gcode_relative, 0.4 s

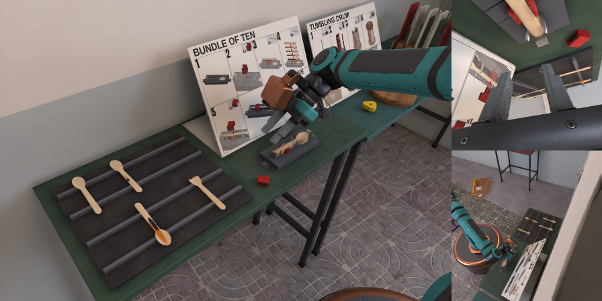R 587 68 70, 6 68 -73, -100 10 0, 36. Camera 42 538 618, 64 -39 -65, -49 -87 4

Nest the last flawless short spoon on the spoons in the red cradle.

G91 G1 X8.5 Y93.3 Z4.3 A-2.3 B0.3 C-14.5 S36.5
